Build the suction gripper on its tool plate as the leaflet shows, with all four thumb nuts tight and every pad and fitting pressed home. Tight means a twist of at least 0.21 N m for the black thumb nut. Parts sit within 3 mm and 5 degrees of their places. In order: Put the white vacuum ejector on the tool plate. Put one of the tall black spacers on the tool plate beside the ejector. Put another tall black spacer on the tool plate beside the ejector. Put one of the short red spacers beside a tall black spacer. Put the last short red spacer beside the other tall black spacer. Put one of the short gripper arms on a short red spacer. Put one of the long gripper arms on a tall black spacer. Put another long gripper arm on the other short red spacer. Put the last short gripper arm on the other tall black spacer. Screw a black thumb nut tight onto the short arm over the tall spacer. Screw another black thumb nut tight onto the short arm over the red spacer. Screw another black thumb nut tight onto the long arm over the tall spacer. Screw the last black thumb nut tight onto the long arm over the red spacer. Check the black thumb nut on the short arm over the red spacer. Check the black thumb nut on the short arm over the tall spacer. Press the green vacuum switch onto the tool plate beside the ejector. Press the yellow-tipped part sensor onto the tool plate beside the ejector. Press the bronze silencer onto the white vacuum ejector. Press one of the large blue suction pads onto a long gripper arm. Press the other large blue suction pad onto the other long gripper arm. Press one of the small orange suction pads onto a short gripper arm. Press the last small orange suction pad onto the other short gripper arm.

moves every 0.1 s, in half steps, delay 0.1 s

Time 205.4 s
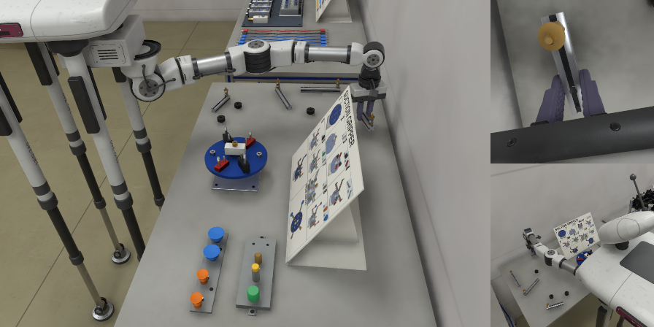C539 R592692548501600500401501484020e503639560

R429444497500508500500
R411460498500510502500
R401462499499510502500e445482599
R394466498499512502500
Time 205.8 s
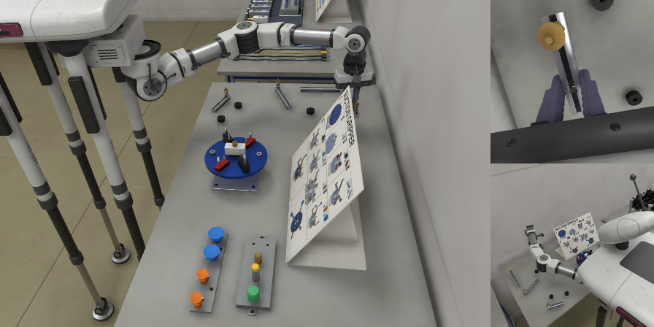C539 R577681548501600501400501490020e495631580

R394468496499512502500
R393470494499512502500
R393470494499510502500
R393472492499510502500
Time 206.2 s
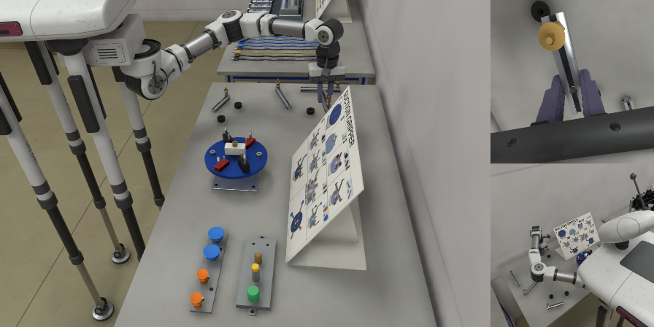C539 R555674547501600500400501499020e483627597

R396472489499512502500
R396470489499512502500
R392468490500512500500
R391470486500512500500e447490536
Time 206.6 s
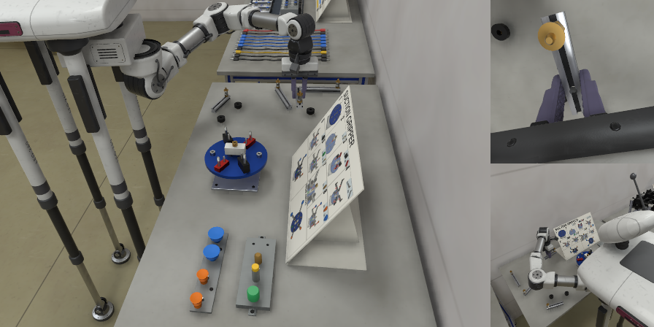C539 R533668545501600500400501506020e471623607

R392472480499514502500
R399478468499514502500
R407484451499516502500
R419488434499518502500
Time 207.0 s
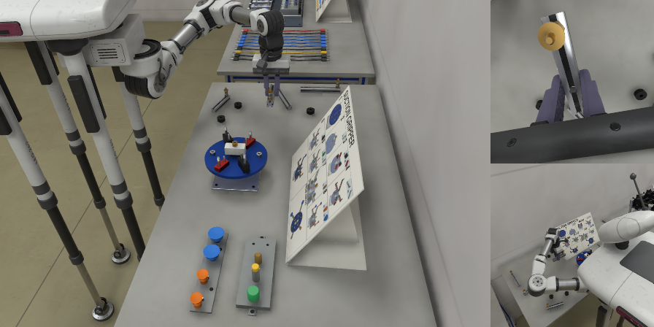C539 R512663540501600500401501516020e461620613

R434492420499520502500
R444492411500520500500
R449490404500520500500e556480451
R450492401498520500500
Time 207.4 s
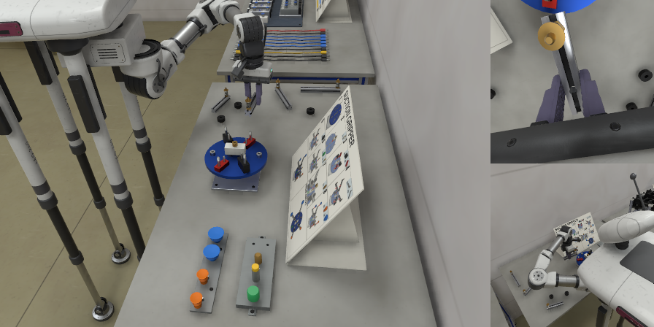C539 R498662524501600501404501529020e465616609

R451498399499520502500
R453500398498520500500
R453500398498520500500e559476417
R452498403498520500500
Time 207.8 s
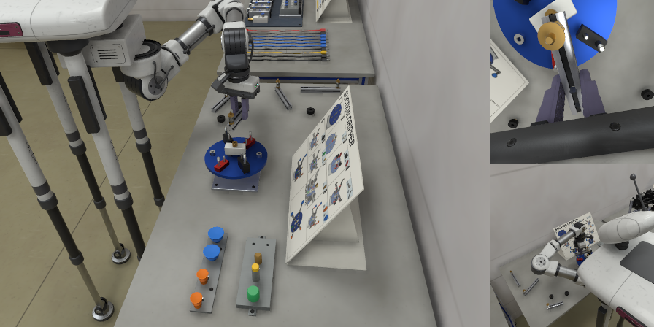C539 R487661501500600500410500544020e481609590

R453498405498520500500
R451498403500520500500e547480401
R450498401500520500500e556506389
R458510418498516500500e552524404
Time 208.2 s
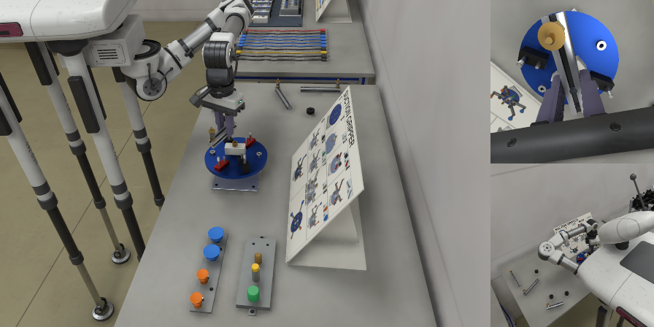C539 R476661481500600500418500557020e491606569

R467530444498512500500
R480538472
R491536490
R499528496
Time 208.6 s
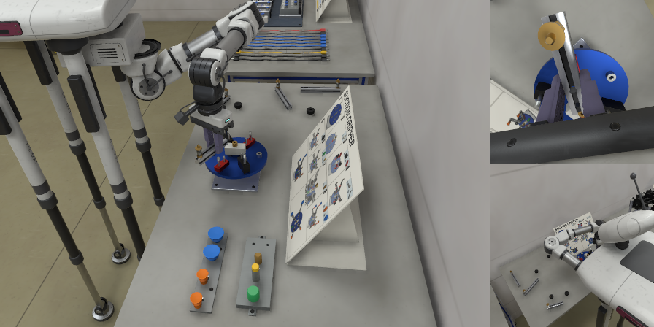C539 R472667473500600500421500561020e496609560

R502520500
R502514500
R500510500
hold
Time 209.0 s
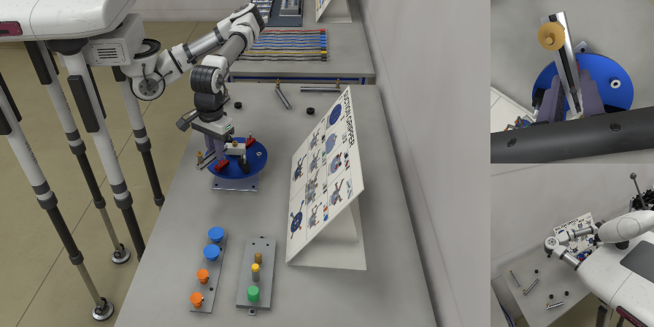C539 R472671473500600500421500561020e497610560

R500502500
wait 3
R500500502
R503500503
R503502503
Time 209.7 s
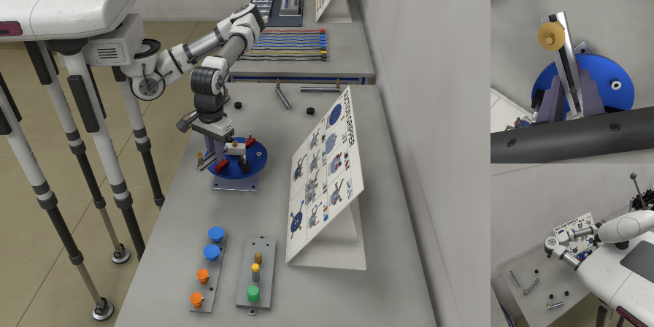C539 R472672473500600500421500561020e497611560

R500504502e502510501
R498506500
hold
R500502500
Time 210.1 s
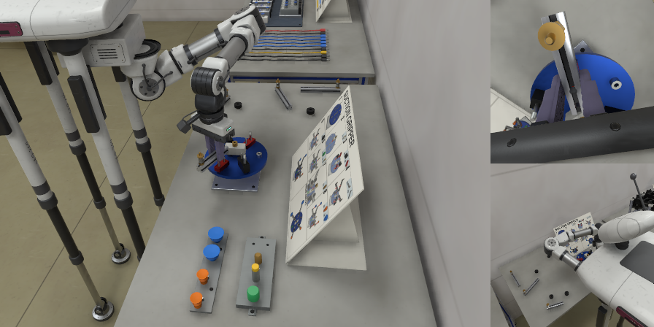C539 R472672473500600500421500561020e497612560

R500504500
R500506500
R500508500
R500508500
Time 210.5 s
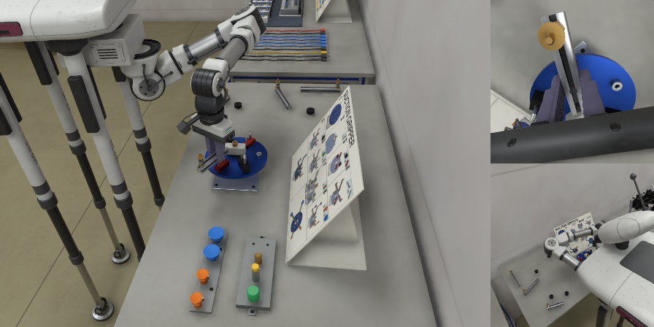C539 R472673473500600500421500561020e497612560

R500506500
R500504500
hold
hold
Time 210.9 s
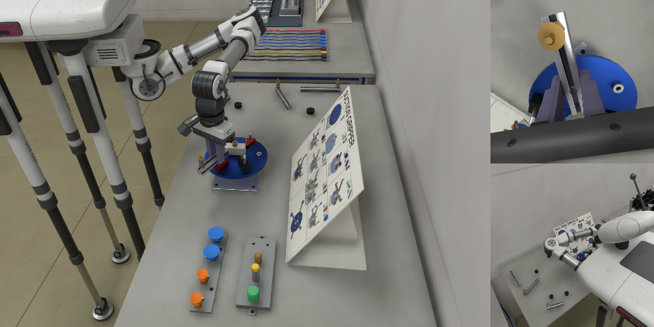C539 R472675473500600500421500561020e497613560

R502500500
hold
R500502500
hold
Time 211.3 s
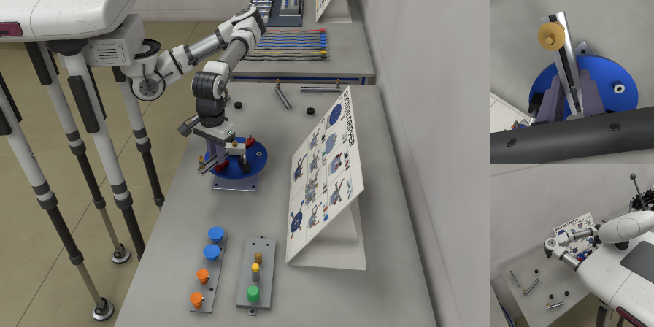C539 R472675473500600500421500561020e497613560

R498502500
R500502500
R500504500
R500504500
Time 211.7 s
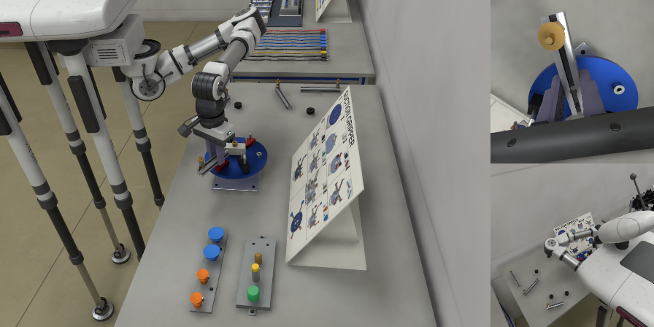C539 R472676473500600500421500561020e497613560

R500504500
R500506500
R498508499
R498510499
